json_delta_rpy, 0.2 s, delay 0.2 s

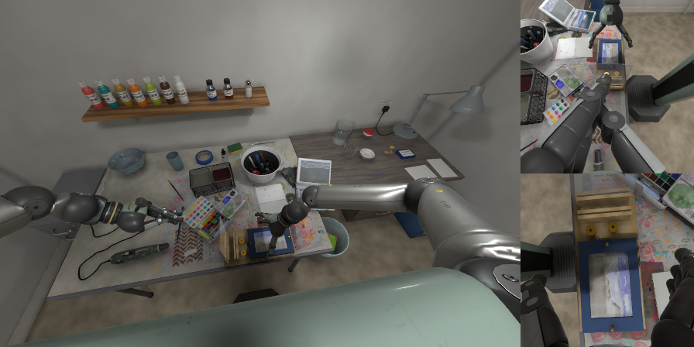R 401 -67 107, 0 50 -87, 100 -1 0, 126, tips 0 -93 134, 23 91 135, 0 91 135, -23 91 135. L 412 235 324, 1 -74 -68, -100 4 -6, 0, tips 0 -22 143, 23 -3 154, 0 -32 158, -23 -10 156. Base. Head -9 52. Camera 129 -10 887, 61 -9 -78, -15 -99 0

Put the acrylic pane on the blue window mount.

{"right": {"position": {"x": 0.3, "y": 10.1, "z": 4.5}, "rotation": {"roll": 7.6, "pitch": -0.3, "yaw": 0.0}}}
